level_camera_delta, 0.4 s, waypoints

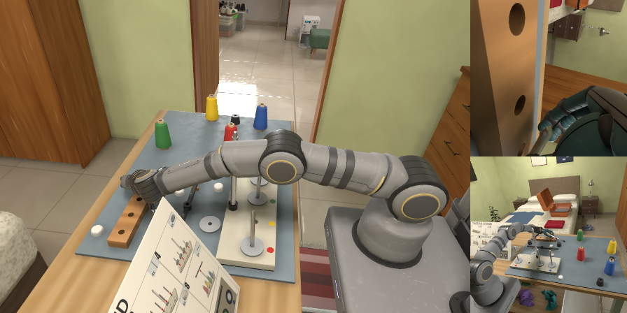R -261 611 695, 14 62 77, -98 0 17, 26, tips 13 20 104, 18 59 105, 3 58 105. Base. Camera 662, 2 59 81, 100 -3 0

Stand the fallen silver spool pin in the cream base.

R500500500500500500489t500505500i500494500m500494500
